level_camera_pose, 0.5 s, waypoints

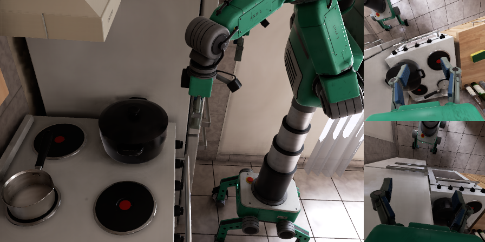R 245 549 1056, 0 100 0, -10 0 -99, 116. L 73 512 625, -1 100 0, -10 0 -99, 69. Camera 846, 5 65 76, 100 -7 0
R561637514500600500490500401116 L518628406499600500490500401069

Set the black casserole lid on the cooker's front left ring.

L489644439497600501490500401069
